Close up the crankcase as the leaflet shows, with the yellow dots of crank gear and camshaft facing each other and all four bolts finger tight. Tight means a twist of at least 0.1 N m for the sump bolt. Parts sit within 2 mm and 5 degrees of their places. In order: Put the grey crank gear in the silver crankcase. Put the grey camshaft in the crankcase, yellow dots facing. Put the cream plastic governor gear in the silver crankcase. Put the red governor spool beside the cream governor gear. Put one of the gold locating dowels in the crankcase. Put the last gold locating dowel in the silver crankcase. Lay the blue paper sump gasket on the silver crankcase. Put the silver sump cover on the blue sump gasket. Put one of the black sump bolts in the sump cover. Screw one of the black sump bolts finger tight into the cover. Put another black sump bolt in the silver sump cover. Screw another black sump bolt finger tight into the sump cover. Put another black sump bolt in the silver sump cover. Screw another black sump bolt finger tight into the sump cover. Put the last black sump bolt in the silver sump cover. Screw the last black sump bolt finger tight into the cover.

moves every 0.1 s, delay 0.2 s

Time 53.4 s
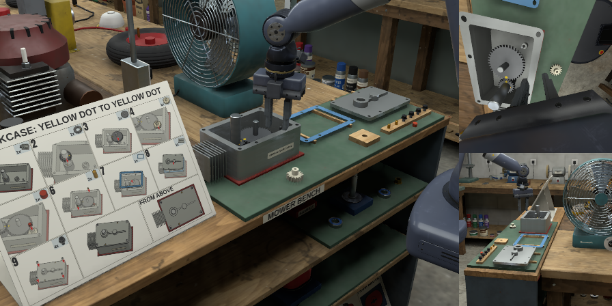C528 R531633526500600501591501458030e594526497

R516525480499512500500
R514525482499511500500
R509522489500506500500
R504518496
R502516500
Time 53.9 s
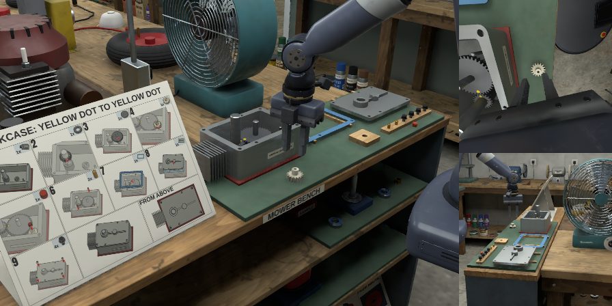C528 R538645516500600501581501441030e593526495

R502515501
R501509501
hold
hold
hold
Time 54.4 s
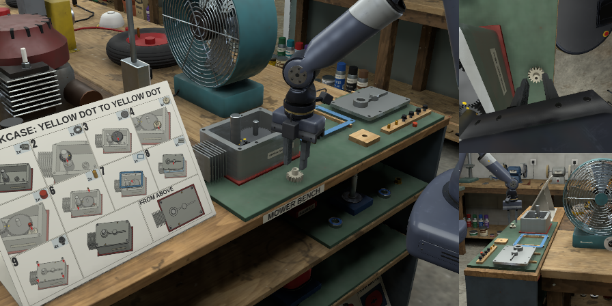C528 R538651517500600501581501441030e590528496

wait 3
R501505499
R501509499
R502511499
R501509500
R501506500
hold
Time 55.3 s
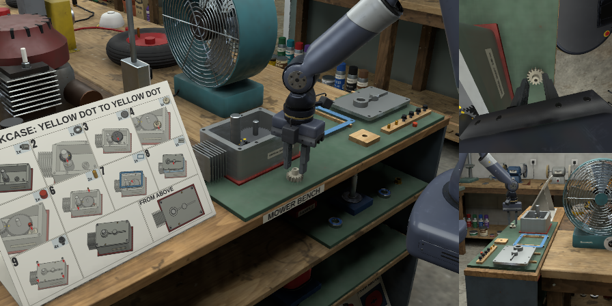C528 R539655516500600501581501441030e587529497

hold
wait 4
R501499500500500500470
hold
hold
hold
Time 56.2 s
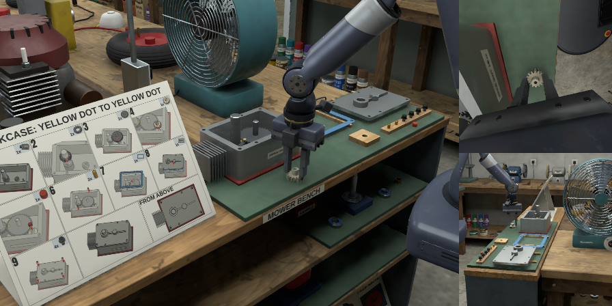C528 R539656516500600501581501441024e587530497

hold
hold
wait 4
R501487500
R501475500
R502470499
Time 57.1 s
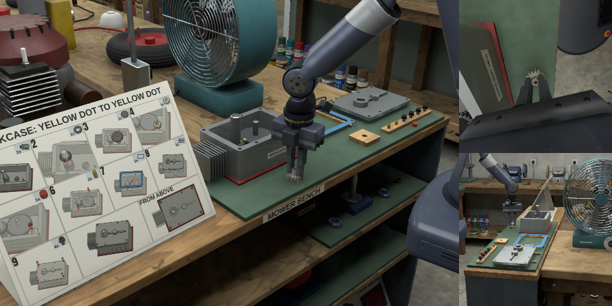C528 R539655516500600501581500441014e588529497

R502471500
R500471505500502500500
R499472511500504500500
R498473513500504500500
R498474513500504500500
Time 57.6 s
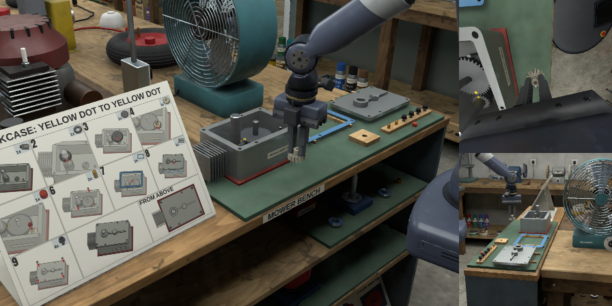C528 R539639517500600501580501440014e598523494

R496483519500505500500
R494493525500505500500
R494498528500505500500
R494498528500505500500
R494498527500505500500
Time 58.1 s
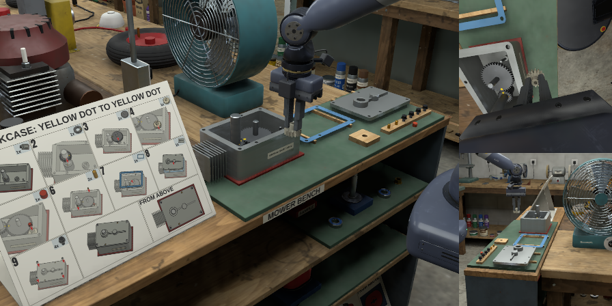C528 R536630528500600501574501433014e598524497

R494499528500505500500
R493499528500505500500
R494499525500505500500
R497503516
R500508505501501500500
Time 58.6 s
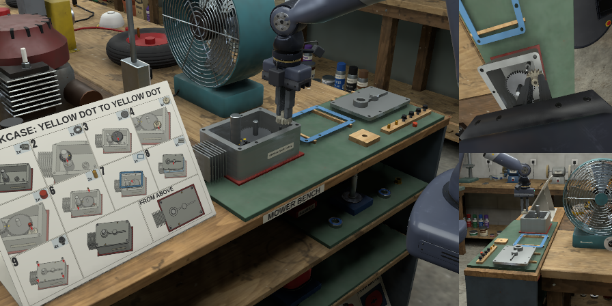C528 R533630543500600500568500426014e593528505

R500510501
R500509500
R501505500
hold
hold
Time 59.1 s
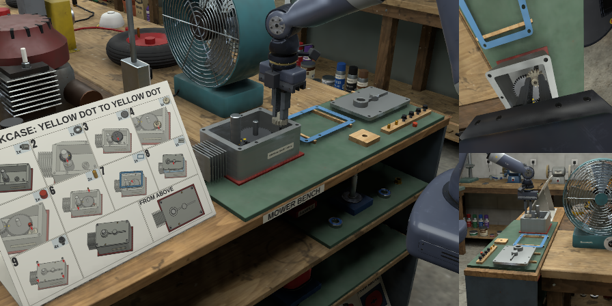C528 R532634546500600501566500425014e591530506

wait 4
R501500500
R501502500
R502503500
R502503500
R502502500
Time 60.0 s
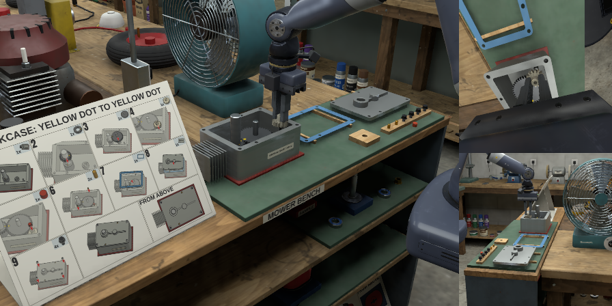C528 R532635546500600501566500425014e591530506

hold
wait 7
R501500499
R501501499
R501502500
R501502500
